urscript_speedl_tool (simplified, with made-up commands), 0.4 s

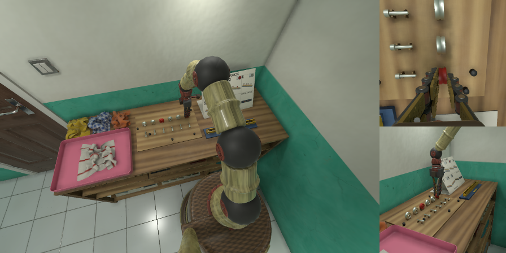R -21 870 644, 0 100 0, -24 0 97, 16. Base. Camera 931, 0 86 52, 100 0 0

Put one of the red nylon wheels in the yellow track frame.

speedl(in_tool([0.000, 0.001, -0.005, 0.00, 0.00, 0.00]), a=5)
rq_move(239)
set_base([0.000, 0.000, 0.000])
